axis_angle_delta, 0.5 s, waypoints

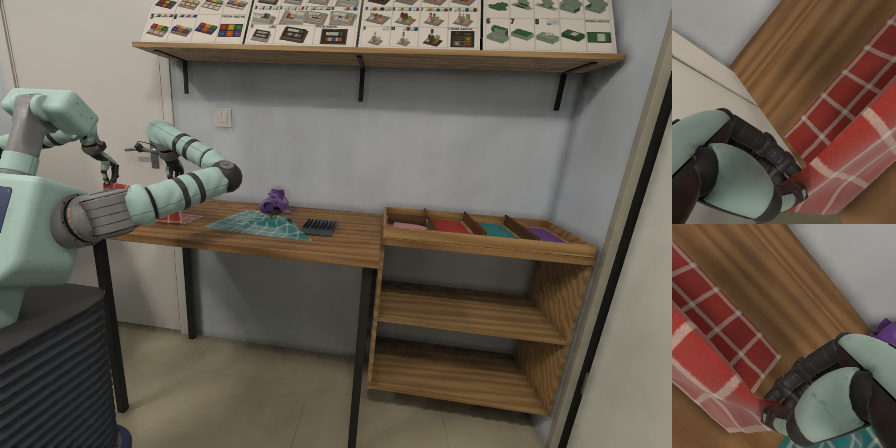R 554 -129 935, -18 0 -98, 98 1 -18, 0, tips 13 36 103, 18 46 105, 4 46 104. L 553 127 935, -18 1 -98, -98 2 18, 0, tips 14 -35 103, 18 -47 105, 4 -48 105. Base. Camera -499 -850 1158, 95 13 -27, 15 -99 6

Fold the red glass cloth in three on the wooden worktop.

right position: 2.0 -0.1 -0.1; rotation: 0.08 0.99 0.09 5.0; gripper: 0.0; thumb: 0.1 0.8 -0.3; index: 0.0 -0.7 -0.2; middle: 0.0 -0.1 -0.1
left position: 1.8 0.1 -0.1; rotation: -0.03 1.00 0.01 5.4; thumb: 0.0 -0.8 -0.3; index: -0.1 0.6 -0.2; middle: -0.1 0.2 -0.1
base: 0.0 0.0 0.0
